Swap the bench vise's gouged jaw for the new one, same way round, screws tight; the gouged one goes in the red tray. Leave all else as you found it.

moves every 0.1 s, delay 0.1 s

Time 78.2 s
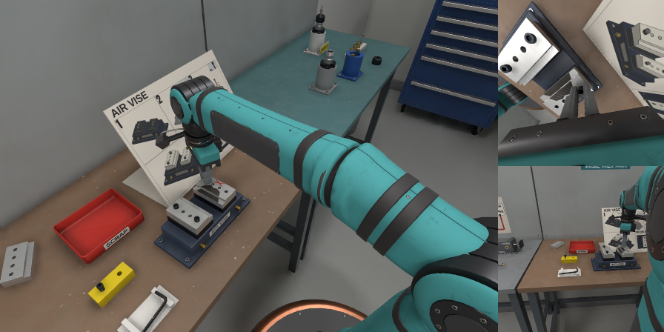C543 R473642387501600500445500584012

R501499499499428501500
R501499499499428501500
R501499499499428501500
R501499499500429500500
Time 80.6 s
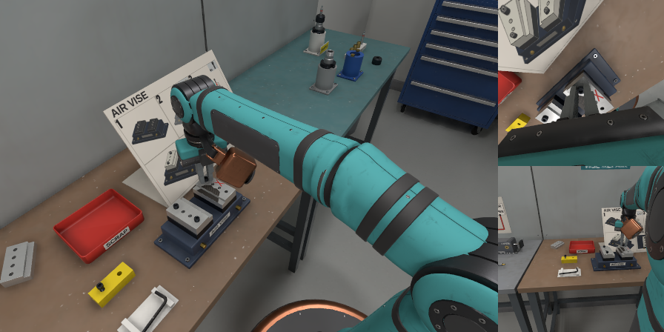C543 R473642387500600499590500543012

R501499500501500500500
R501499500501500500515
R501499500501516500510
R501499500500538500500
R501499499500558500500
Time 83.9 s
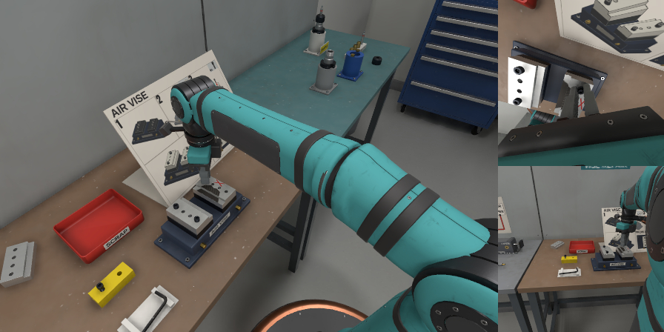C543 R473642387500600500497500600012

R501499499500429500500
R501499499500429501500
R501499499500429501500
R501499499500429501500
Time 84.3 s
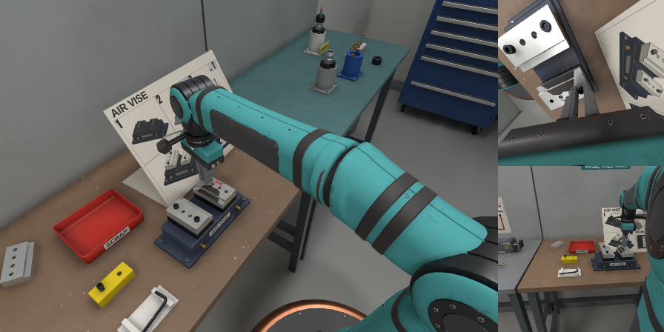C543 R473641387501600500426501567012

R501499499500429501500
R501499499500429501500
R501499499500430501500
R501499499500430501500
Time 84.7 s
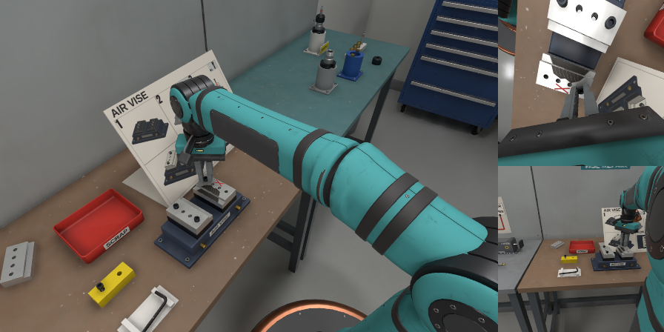C543 R473641387500600500400500492012

R501499499500430500500
R501499499500429500500
R501499499500429500500
R501499499499429500500
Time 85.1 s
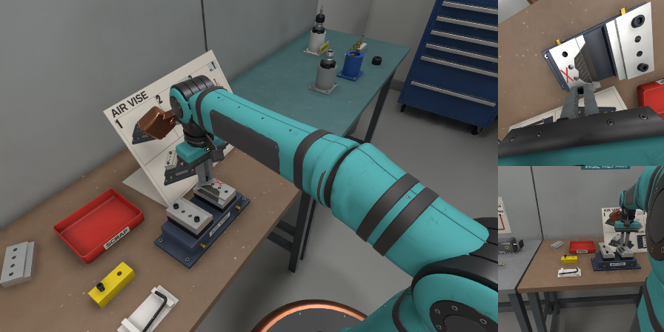C543 R473641387500600501437501422012

R501499499499429500500
R501499499499429500500
R501499499500429500500
R501499499500430499500
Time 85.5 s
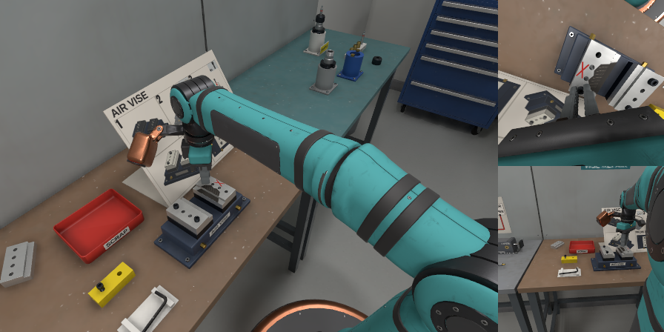C543 R473641387500600501515501401012

R501499499500430499500
R501499499500429499500
R501499499499429499500
R501499499500429499500
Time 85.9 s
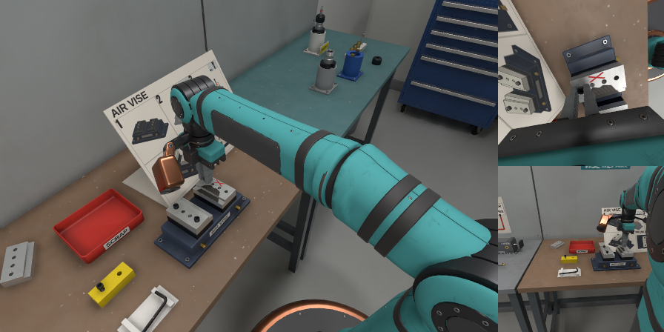C543 R473641387499600501582501443012

R501499499500429499500
R501499499500432499500
R501499499500450499500
R501499499500472499500
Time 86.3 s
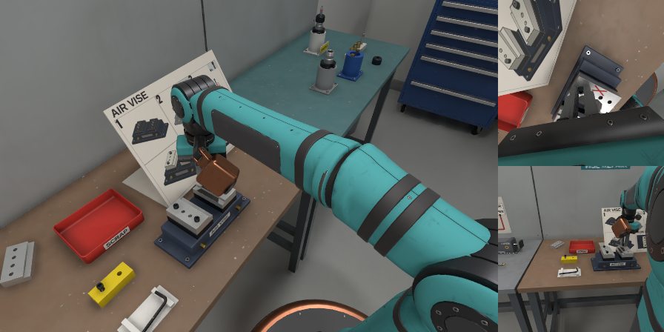C543 R473641387499600500598501520012

hold
hold
hold
hold
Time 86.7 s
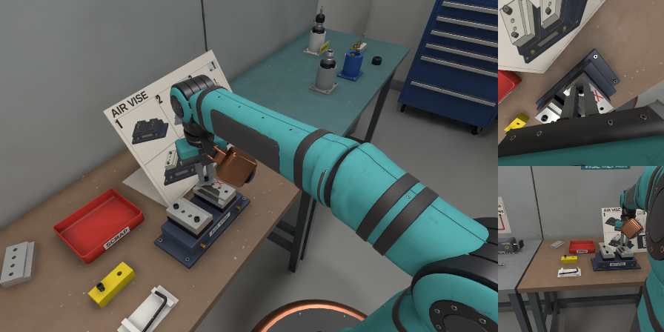C543 R473641387500600500590500544012

R501499499500523500515
R501499499500545500510
R501499500500564500500
R501499500500569500500
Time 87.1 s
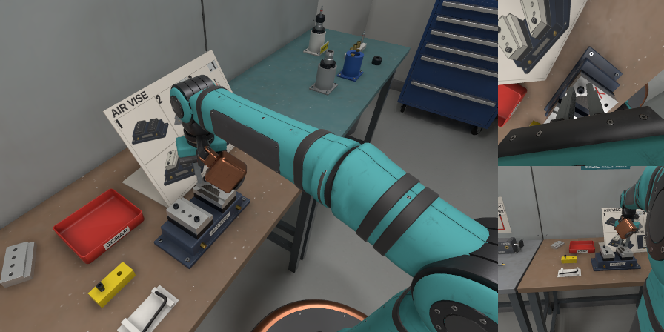C543 R473641387500600500599500516022

R501499500500571500500
R501499499500571500500
R501498499500571501500
R501499499501571501500
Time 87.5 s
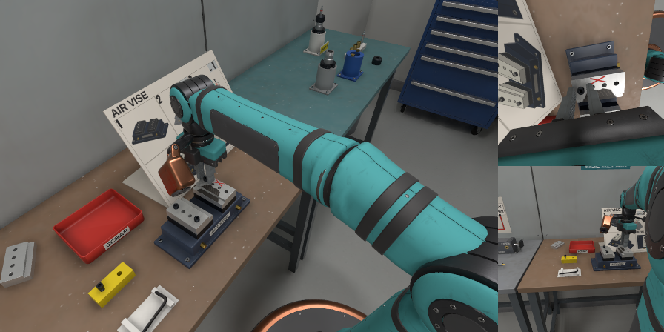C543 R473641387501600500579499439022

R501499499501571501500
R501499499501571500500
R500499499500571500500
R500499499500570501500
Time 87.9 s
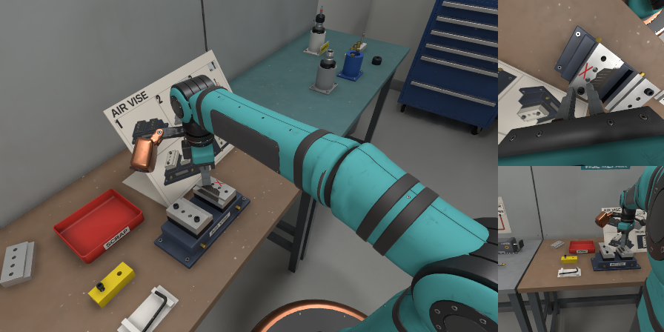C543 R473641387500600500520500402022

R500499499500570501500
R501498499501570500500
R501498499501571500500
R501499500501571500500
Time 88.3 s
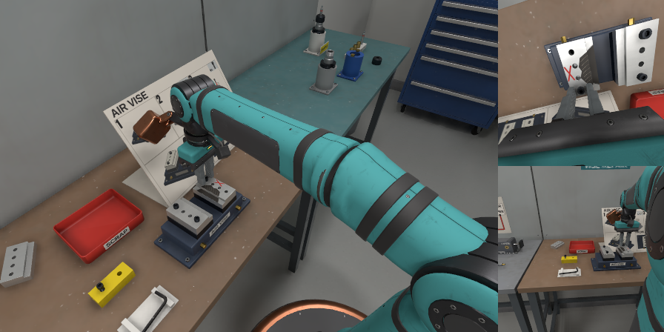C543 R473641387500600499434500425022

R501499499501571500500
R501499499500571500500
R501499499500571500500
R500499499500571500500
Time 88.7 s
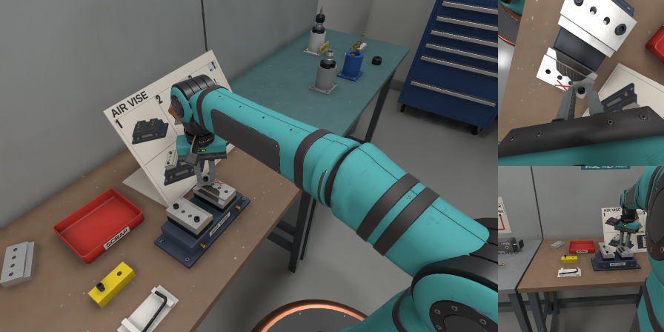C543 R473641387500600500400500497022

R500499500501570499500
R500499499500570499500
R501499499500570499500
R501499499500571500500
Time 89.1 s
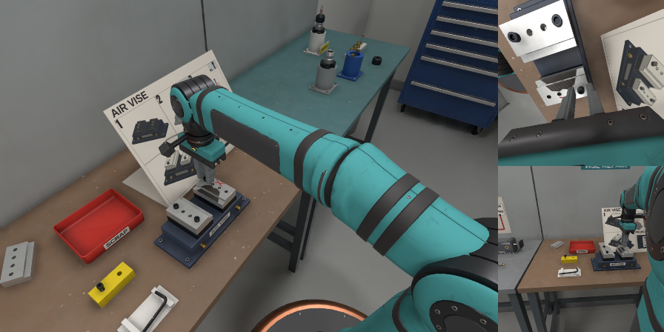C543 R473641387500600500429500570022

R501499499500571500500
R501499500500571500479
R501499500500542500500
R501499499500498500500
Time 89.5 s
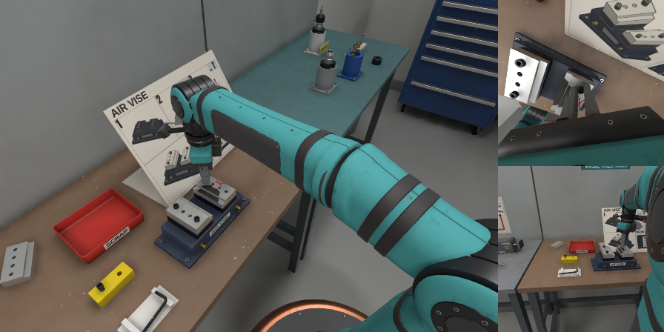C543 R473641387500600500502500600012

R501499499500458500500
R501499499500437499500
R501499499500430499500
R501499499500429500500
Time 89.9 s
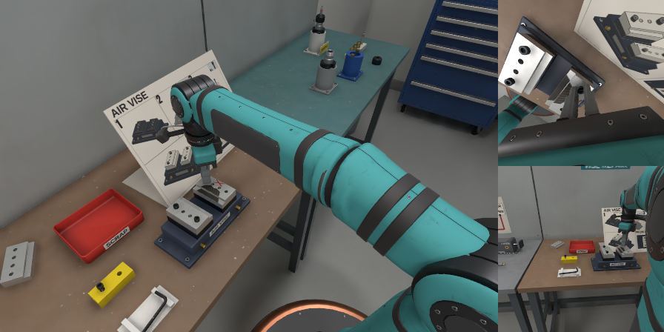C543 R473641387500600500463500593012

R501499499500429500500
R501499499500430500500
R501499499500430500500
R501499499500429501500
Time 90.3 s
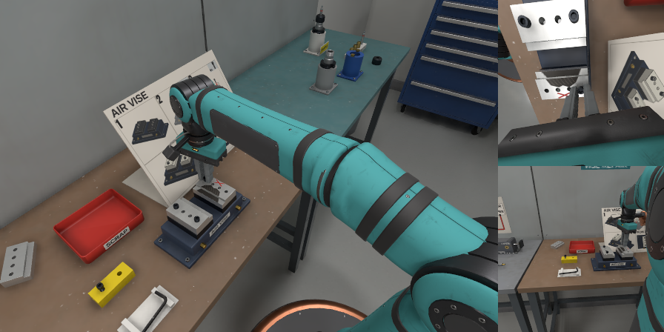C543 R473641387501600500407501536012

R501499499500429501500
R501499499500429501500
R501499499500429500500
R501499499500429500500
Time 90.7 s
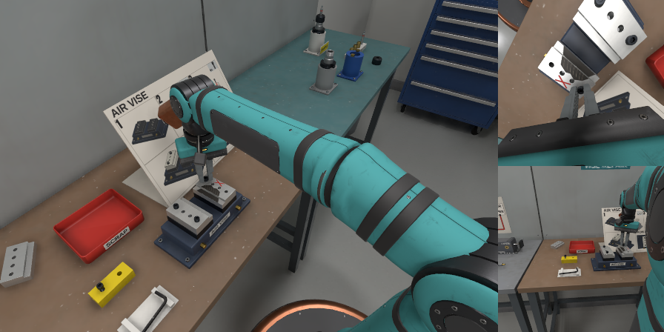C543 R473641387500600500410500457012

R501499499499429500500
R501499499499430500500
R501499499499430500500
R501499499500430500500
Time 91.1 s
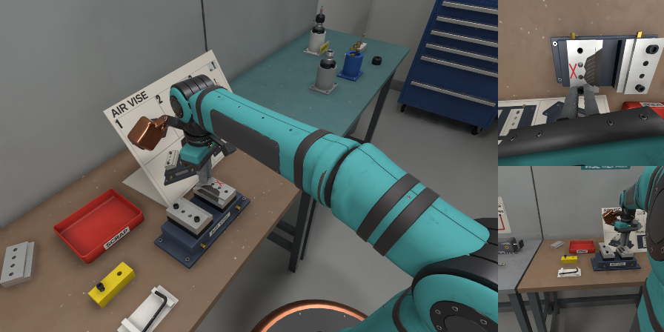C543 R473641387500600501470500405012

R501499499500429500500
R501499499500429499500
R501499499499429499500
R501499499500429499500
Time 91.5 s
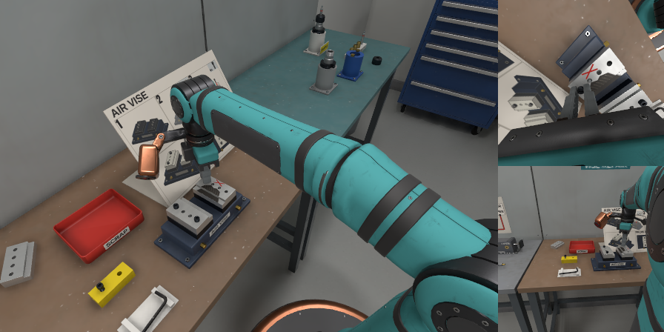C543 R473641387500600501549501413012

R501499499499429499500
R501499500500429499500
R501499500500430499500
R501499500500430499500
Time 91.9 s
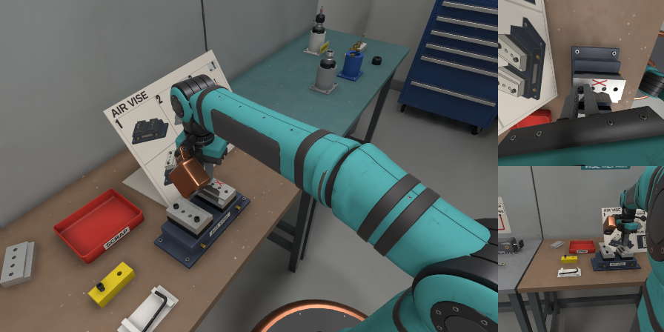C543 R473641387500600500597500476012

R501499500500436499500
R501499500500456499500
hold
R501499500501493500500
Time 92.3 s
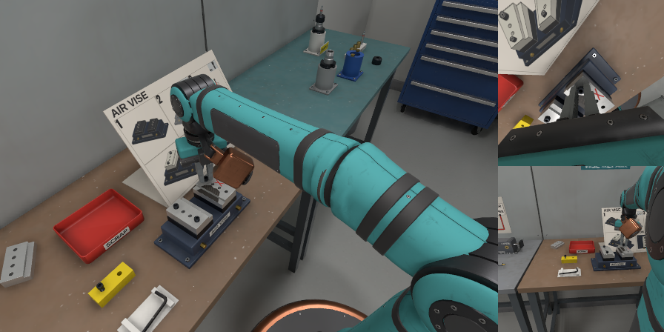C543 R473641387500600499591500541012

hold
hold
R501499500500523500515
R501499500500546500509
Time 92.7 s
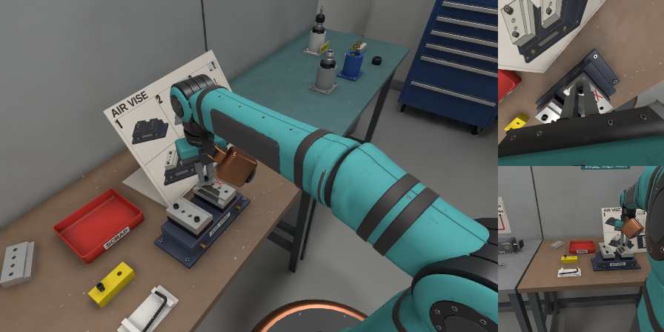C543 R473641387500600500590500543012

R501499499500564500500
R501499499500570500500
R501499499500571500500
R501499499500571500500
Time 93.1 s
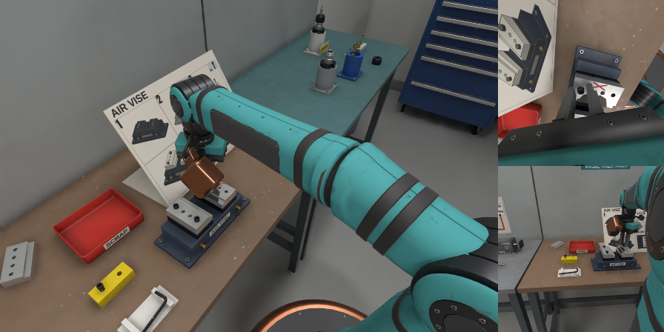C543 R473641387500600500599500486021

R501499499501571501500
R501499499501571501500
R501499499501571501500
R500499499500570501500
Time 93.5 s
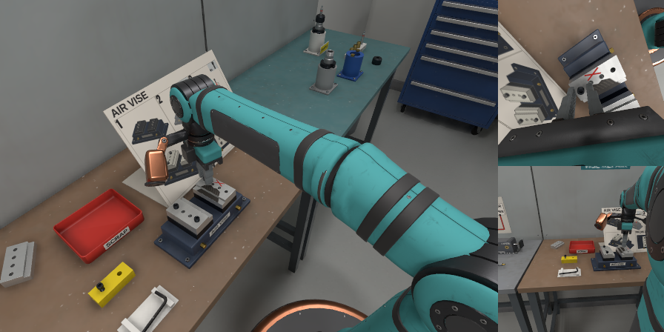C543 R473641387500600500548500412021

R500499499500570501500
R501499499500570500500
R501499499500571500500
R501499500501571500500
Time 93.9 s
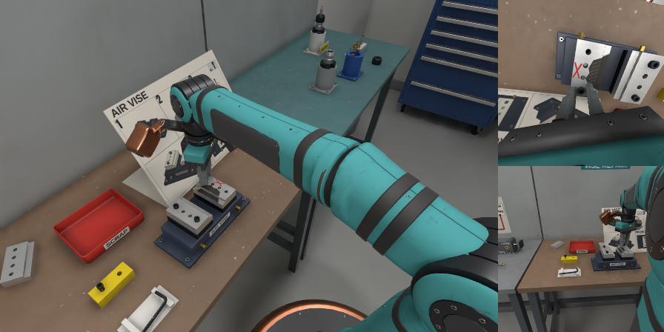C543 R473641387500600500470500405021

R500498500501571500500
R501498499501571500500
R501499499501571500500
R501499499501571500500
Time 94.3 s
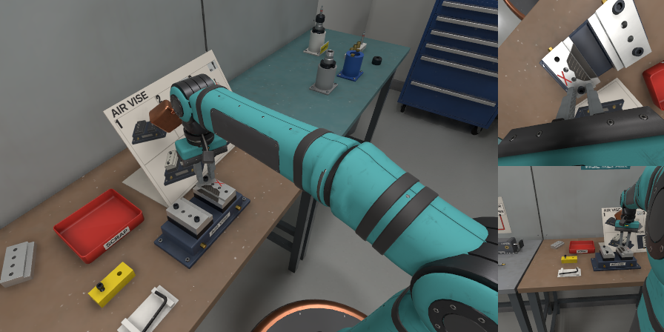C543 R473641387500600500410500457021

R500499499500570500500
R500499499500570500500
R500499499500570500500
R501499499500571499500
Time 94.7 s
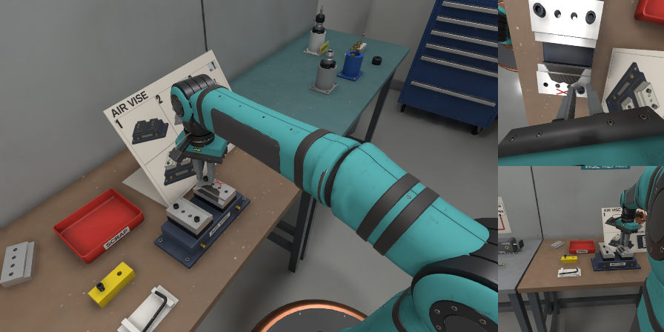C543 R473641387500600500404500527021

R501499499500571499500
R501499500500571499500
R501499500500571500500
R501499500500570500479
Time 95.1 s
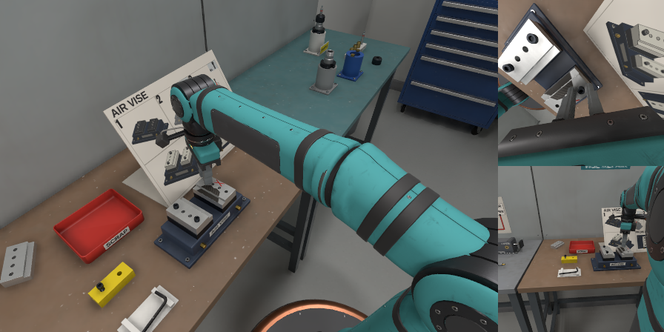C543 R473641387500600500463500593021

R501499499500542500500
R500499499500498500500
R500499499500458500500
R500499499500437500500
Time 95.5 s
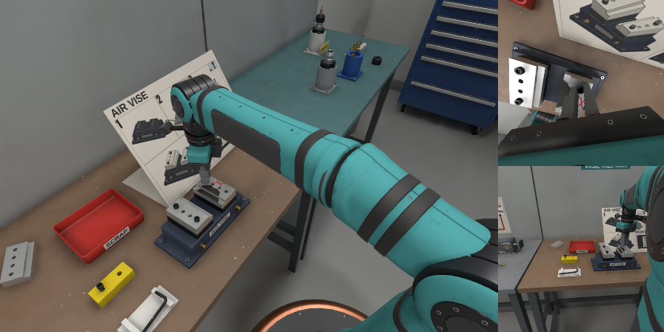C543 R473641387500600500500500600012

R500499499500430500500
R500499499500428500500
R500499499500428500500
R500499499500428500500
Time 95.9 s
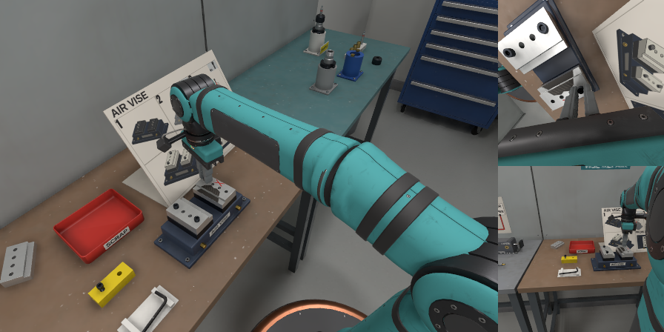C543 R473641387500600500429500571012

R501499499500428500500
R501499499500429501500
R501499499500429501500
R501499498500429501500
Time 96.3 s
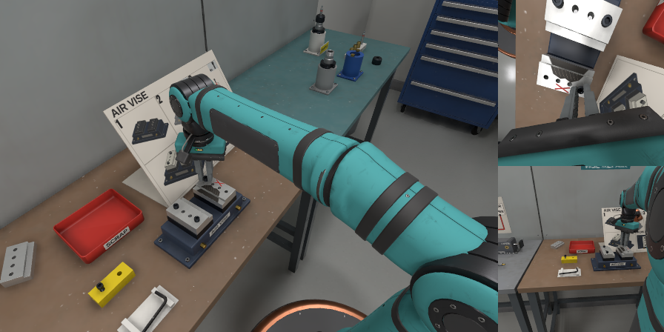C543 R473641387501600500400501506012

R501499498500429500500
R501499498499429500500
R501499499499429500500
R501499499499429500500
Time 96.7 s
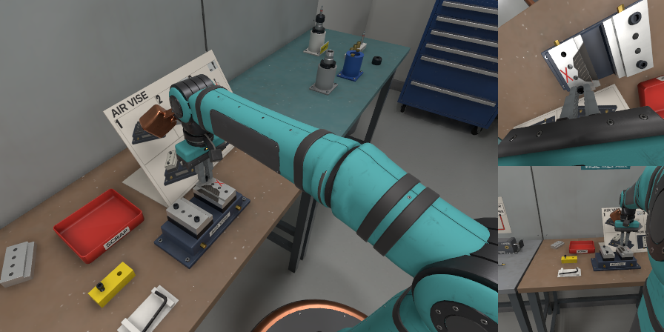C543 R473641387500600501435501424012

R502499499499429500500
R502499499499430500500
R502499499499430500500
R502499499499430499500
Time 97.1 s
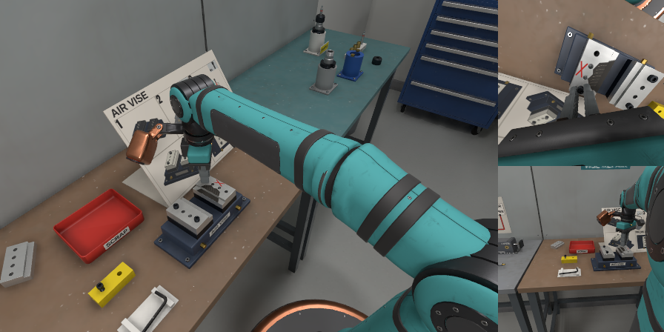C543 R473641387500600501510501401012

R502499499500429499500
R502499500500429499500
R502499500500429499500
R501498500500429499500
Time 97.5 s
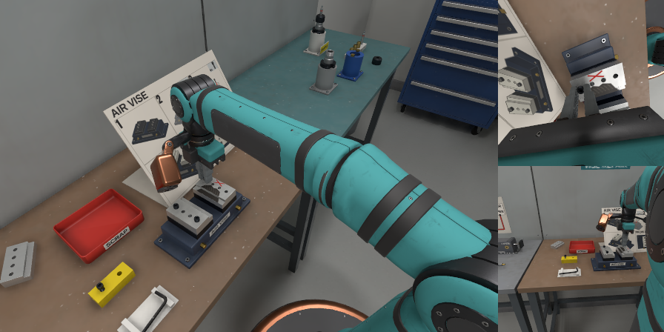C543 R473641387499600500580501440012

R501497500500429499500
R501497500500430499500
R501497500500436499500
R501498500500457500500
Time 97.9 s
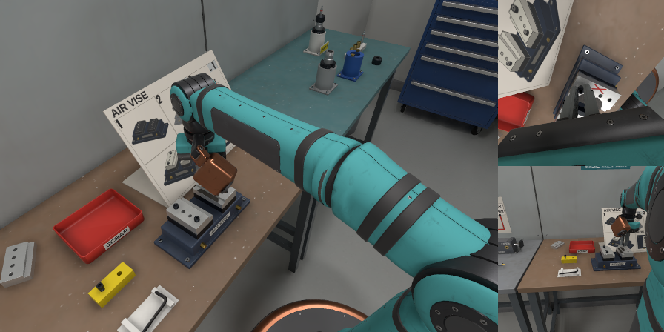C543 R473640387500600500600500507012

R501498500501478500500
hold
hold
hold
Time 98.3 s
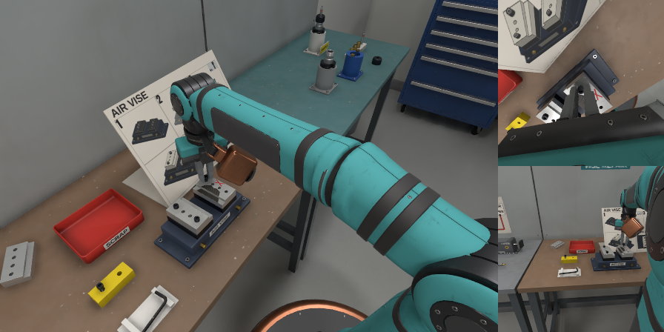C543 R473640387500600500590500544012

R501485499
R499472497
R490466486500500500500
R482470476
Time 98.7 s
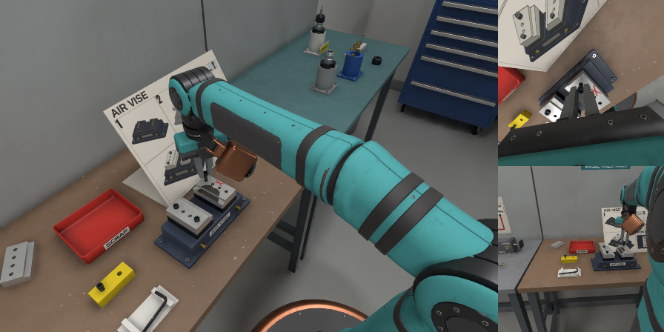C543 R473637387500600500590500543012

R482481477
R490490485
hold
hold
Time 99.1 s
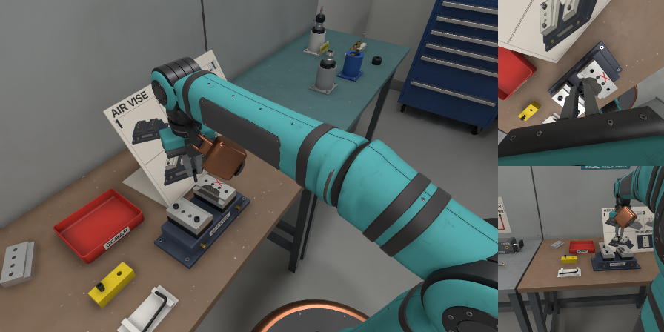C543 R468629381500600500590500543012

hold
R484499481500491500500
R468499462500483500500
R454500446500476500500
R450500441500474500500
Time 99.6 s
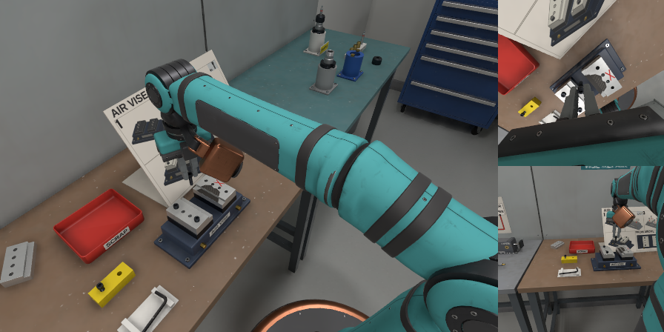C543 R464629376500600500587500550012

R450502440499475501500
R451505440499478501500
R454515441499483501500
R458526443499489500500
